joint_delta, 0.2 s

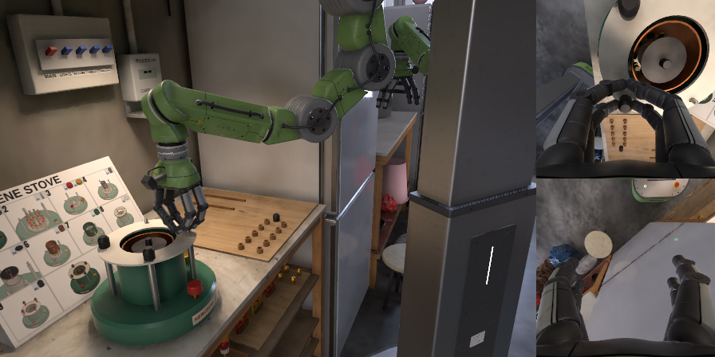R joints 14 -21 88 50 108 162 3, 466 -295 318, 0 0 -100, 0 100 0, 126, tips 18 -74 147, 18 74 147, -18 74 147, -18 -74 147. L joints 88 -13 55 65 129 136 -99, 98 602 189, 0 0 -100, 77 64 0, 0, tips 19 7 143, 18 -5 142, -18 -16 146, -18 15 146. Torso joints 843. Base. Camera -659 726 542, 87 -37 -33, -41 -91 -4

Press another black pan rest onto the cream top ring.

L500500499500501499501500t500497498i500505498m500518492r500484493 B500500500
